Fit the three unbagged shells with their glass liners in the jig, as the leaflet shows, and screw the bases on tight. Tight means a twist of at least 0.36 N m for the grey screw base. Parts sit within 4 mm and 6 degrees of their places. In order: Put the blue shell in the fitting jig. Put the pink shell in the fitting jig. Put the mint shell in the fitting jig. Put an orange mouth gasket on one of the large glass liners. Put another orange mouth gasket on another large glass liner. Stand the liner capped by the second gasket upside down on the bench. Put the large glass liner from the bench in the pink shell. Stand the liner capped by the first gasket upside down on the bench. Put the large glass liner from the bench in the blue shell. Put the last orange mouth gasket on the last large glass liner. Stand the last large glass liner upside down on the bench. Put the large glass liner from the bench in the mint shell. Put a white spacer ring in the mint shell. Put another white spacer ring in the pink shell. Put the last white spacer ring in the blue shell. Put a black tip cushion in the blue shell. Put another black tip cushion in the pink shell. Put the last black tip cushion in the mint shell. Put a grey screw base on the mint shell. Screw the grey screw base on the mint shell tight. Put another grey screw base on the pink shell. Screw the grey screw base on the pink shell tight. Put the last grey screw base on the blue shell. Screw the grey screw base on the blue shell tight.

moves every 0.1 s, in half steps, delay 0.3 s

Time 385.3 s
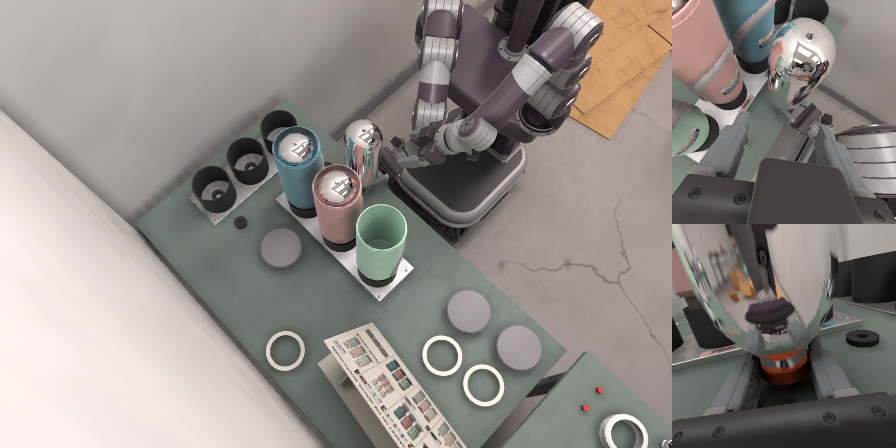C569 R501888427415498447447499585050e549822443 L531810412444579525541500591071e611734438

R501502502
R501502502
R499502503
R499502503
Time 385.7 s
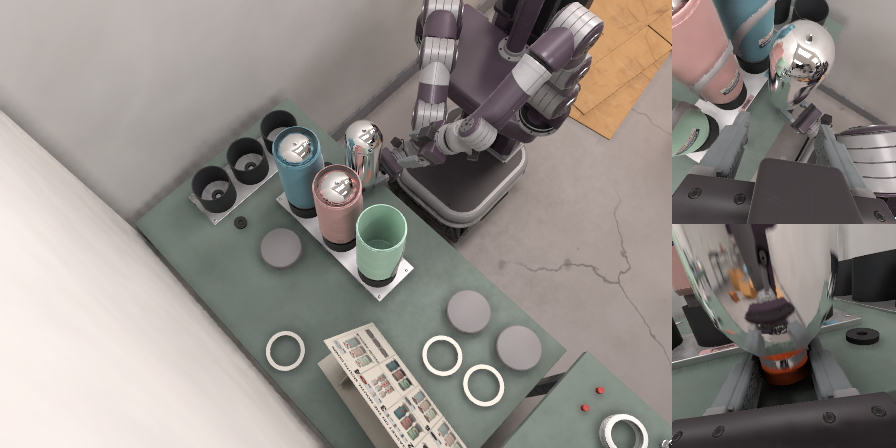C569 R501889427415498447447499585050e549823443 L531810412444579525541500591071e611734438

R500502500
hold
hold
hold
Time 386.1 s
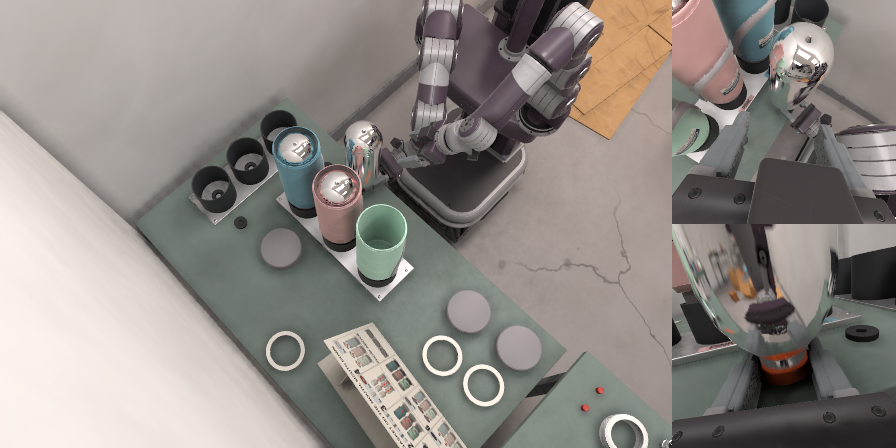C569 R501890427415498447447499585050e548824444 L531810412444579525541500591071e611734438

R501498502
hold
R501498502
R501500502500500500536
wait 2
